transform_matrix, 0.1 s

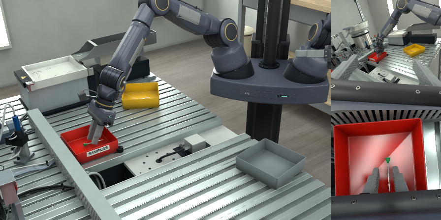R 565 -578 26, 32 -30 -90, -69 -72 -1, 26. L 449 75 327, -4 -100 -7, -94 6 -34, 110. Camera 1655 -39 775, -85 -22 -48, -23 97 -4
right matrix: 0.644 -0.693 0.323 0.565 -0.623 -0.721 -0.304 -0.578 0.444 -0.005 -0.896 0.026; gripper: 0.026
left matrix: -0.343 -0.938 -0.042 0.449 -0.052 0.064 -0.997 0.075 0.938 -0.340 -0.071 0.327; gripper: 0.110

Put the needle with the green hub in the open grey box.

right matrix: 0.644 -0.693 0.324 0.567 -0.622 -0.721 -0.306 -0.580 0.445 -0.005 -0.895 0.021
left matrix: -0.344 -0.938 -0.042 0.449 -0.051 0.064 -0.997 0.075 0.937 -0.341 -0.070 0.327
